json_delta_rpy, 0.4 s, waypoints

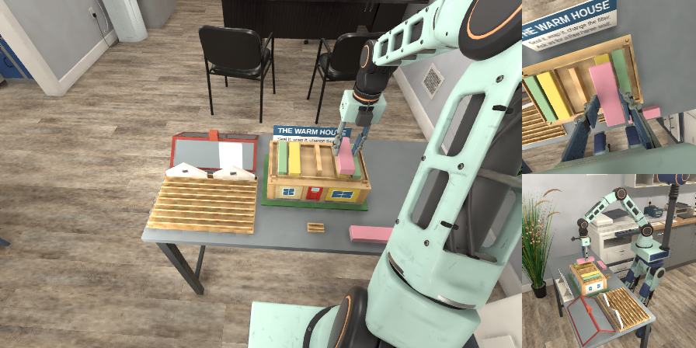R 547 -77 188, -1 0 -100, 0 -100 0, 43. Base. Camera -4 141 729, 63 5 -78, 7 -100 0

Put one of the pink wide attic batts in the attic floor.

{"arm": {"position": {"x": 19.2, "y": 38.1, "z": -15.1}, "rotation": {"roll": 0.5, "pitch": -0.5, "yaw": 0.5}, "grip": 0.27}, "base": {"forward": -0.1, "left": 0.1, "turn_left": 0.0}}
